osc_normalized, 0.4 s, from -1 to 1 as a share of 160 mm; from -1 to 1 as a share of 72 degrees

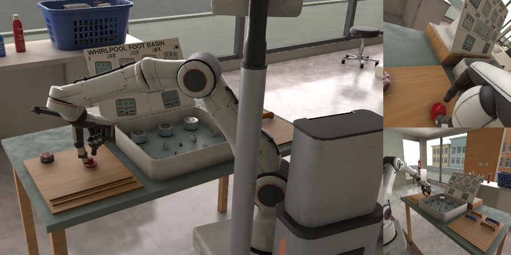R 544 419 44, 3 -2 -100, 78 -63 3, 18, tips 22 39 177, 22 94 178, 9 62 105, -14 57 94, -30 56 84. Base. Camera -795 582 754, 84 -34 -42, -36 -93 2

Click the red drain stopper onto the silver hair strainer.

[0.003, -0.002, -0.066, 0.000, 0.000, 0.000, 0.76, 0.000, 0.013, 0.000, 0.001, -0.006, 0.000, 0.000, 0.000, 0.000, 0.000, 0.000, 0.000, 0.000, 0.000, 0.000, 0.000, 0.000, 0.000]
